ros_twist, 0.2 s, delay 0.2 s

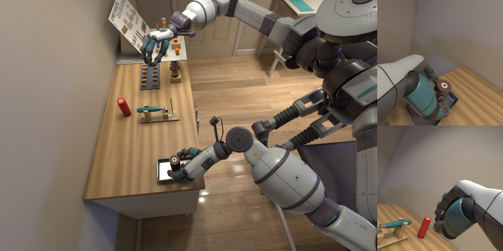R 825 -297 1071, 53 46 -72, 69 26 68, 15, tips 22 41 152, 33 75 154, 9 77 154. L 839 171 948, 57 -51 -65, -67 -74 0, 36, tips 21 -19 153, 21 -96 155, 8 -54 93. Base. Camera 856 422 1556, -15 -55 -82, -96 29 -2

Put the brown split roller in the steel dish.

right_twist: {linear: {x: 0.000, y: 0.000, z: 0.000}, angular: {x: 0.00, y: 0.00, z: 0.00}}
right_gripper: {position: 0.000}
right_thumb: {thumb_x: 0.000, thumb_y: 0.000, thumb_z: 0.000}
right_index: {index_x: 0.000, index_y: 0.000, index_z: 0.000}
right_middle: {middle_x: 0.000, middle_y: 0.000, middle_z: 0.000}
left_twist: {linear: {x: -0.036, y: 0.031, z: 0.095}, angular: {x: 0.00, y: 0.00, z: 0.00}}
left_gripper: {position: 0.036}
left_thumb: {thumb_x: 0.000, thumb_y: 0.000, thumb_z: 0.000}
left_index: {index_x: 0.000, index_y: 0.000, index_z: 0.000}
left_middle: {middle_x: 0.000, middle_y: 0.000, middle_z: 0.000}
cmd_vel: {linear: {x: 0.000, y: 0.000}, angular: {z: 0.00}}
